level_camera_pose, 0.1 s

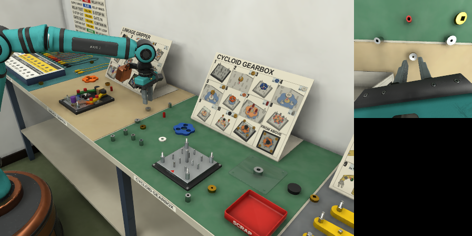R -134 593 1189, 0 100 0, -51 0 -86, 27. Base. Camera 1498, 0 50 87, 100 0 0
R467648547500600500449500414027 B500500500

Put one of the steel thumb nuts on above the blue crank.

R467652547500600500449500414037
